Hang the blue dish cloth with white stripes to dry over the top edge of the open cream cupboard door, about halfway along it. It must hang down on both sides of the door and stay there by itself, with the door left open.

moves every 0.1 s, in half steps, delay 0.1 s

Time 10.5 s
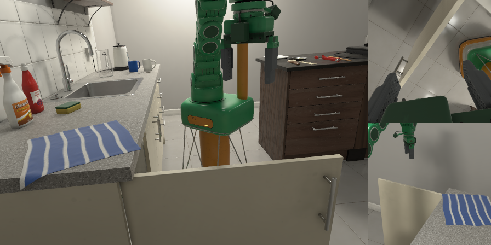C519 R534527392500600499425500566094e530448459

hold
R496502504
R488500506500498500500
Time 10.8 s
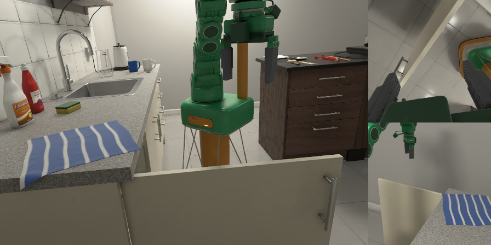C519 R534527392500600499425500566094e530448459

R474500511500494500500
R457500518500490500496
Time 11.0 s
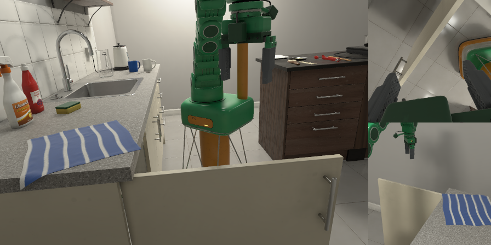C519 R533527393500600499424500565094e529448460

R439498528500486500500
R423496533500480500494
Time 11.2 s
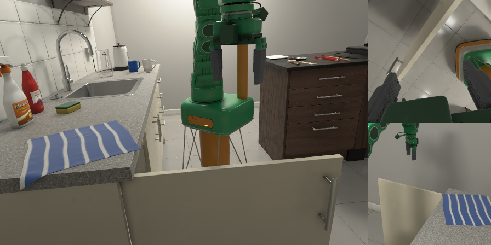C519 R527527395500600499422500562090e527447461

R410498538500476500500
R408502542502470500497
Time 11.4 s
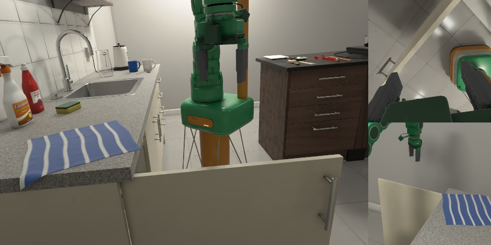C519 R516527400500600499415501553088e518444467

R406504542502468500500
R406504540500466500500
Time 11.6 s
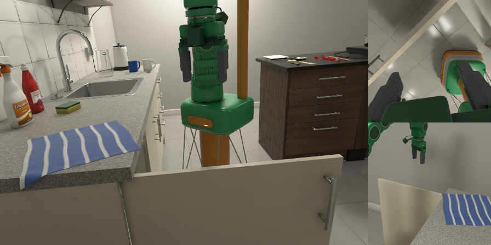C519 R506528405500600499410501543085e511442470

R408506538500464502500
R412506538500464502496
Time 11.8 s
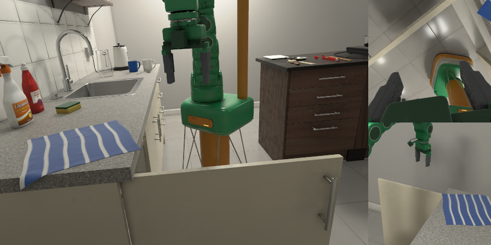C519 R498528408500600499406501533085e507442472

R414508539502466502500
R414510539502466500500
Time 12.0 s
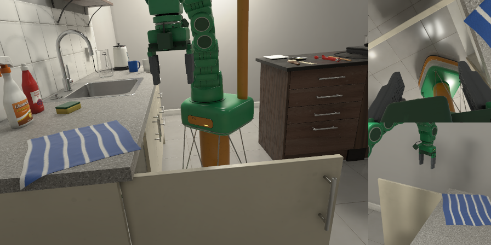C519 R489529412500600499402500520081e501441476

R416514537502466500500
R416516537500464502496
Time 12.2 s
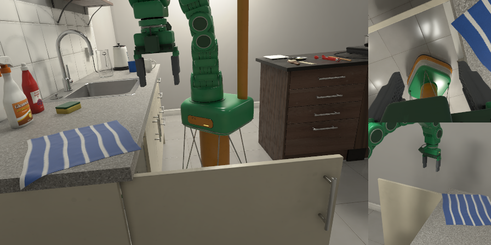C519 R479530416500600499400500508081e494441479

R412518538500464502500
R412520536500464500497
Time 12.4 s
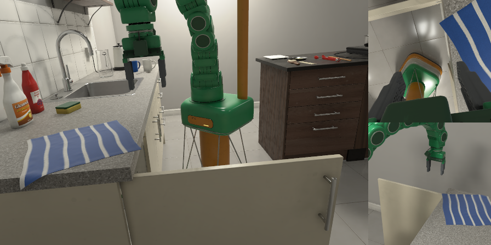C519 R470533420500600499400500494077e488442482

R410524538500466500500
R410530538500468502500
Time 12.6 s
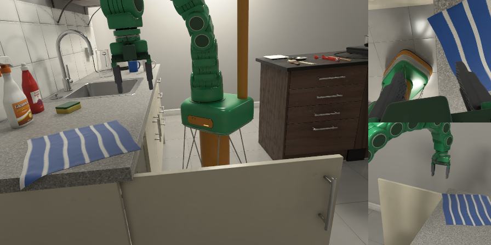C519 R460535424501600500402501480074e481443484

R412534538500470502500
R416538537502474500496
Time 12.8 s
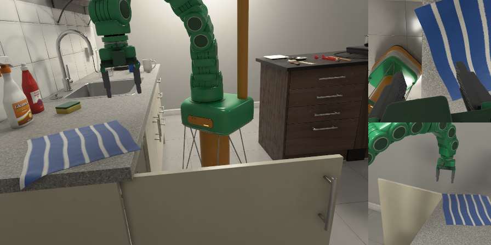C519 R451539429500600499405500469074e474445487

R429538533502480500500
R443534526500484502500e457528516
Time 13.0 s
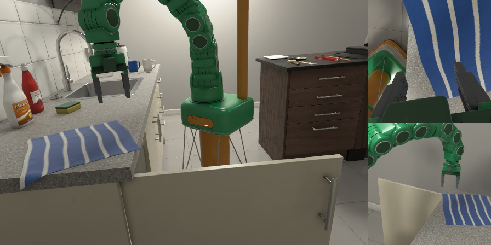C519 R442543432501600500408501460070e467448489

R461526516500490502500e469522513
R476518509500494502500
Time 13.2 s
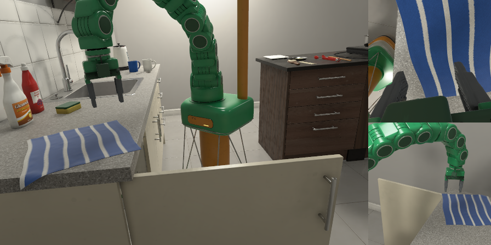C519 R436547435500600500411500455070e461452492

R486510505
R496504502500500500500
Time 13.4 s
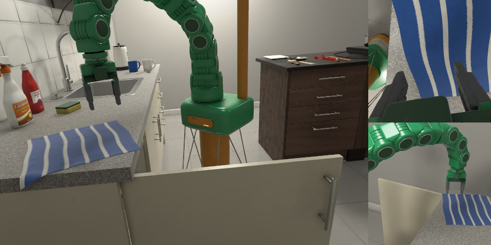C519 R434548436500600500411500454070e460453492

hold
hold
